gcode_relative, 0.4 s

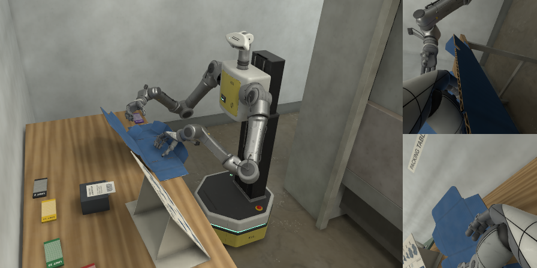R 631 -114 147, -3 99 -14, 100 2 -7, 49, tips 13 18 134, 24 83 135, 6 83 136, -12 84 131. L 563 94 19, 64 -4 -77, -6 99 -10, 59, tips 12 -13 134, 25 -89 135, 7 -89 135, -11 -90 132. Base. Camera 1030 1543 1009, -38 -78 -50, -91 41 5

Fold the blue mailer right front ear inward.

T1 G91 G1 X-0.8 Y-4.5 Z0.7 A0.0 B0.0 C0.0 S46.6
T1 M100 (thumb) -0.4 1.9 0.3
T1 M100 (index) 0.0 -1.2 1.0
T1 M100 (middle) 0.0 -2.6 -0.3
T1 M100 (ring) 0.0 -2.3 0.0
T2 G91 G1 X0.0 Y0.0 Z0.0 A0.0 B0.0 C0.0 S44.6
T2 M100 (thumb) 0.0 0.5 -1.2
